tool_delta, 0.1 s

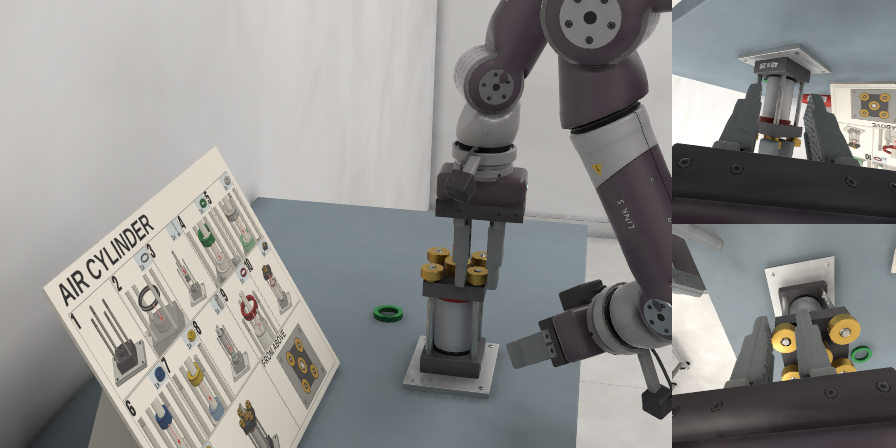R 163 492 1162, 0 100 0, -98 0 21, 24. L 222 545 1084, -44 57 69, -85 0 -53, 42. Base. Camera 633, 0 35 94, 100 -1 0

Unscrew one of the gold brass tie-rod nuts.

R499494500500499438476 L500500500
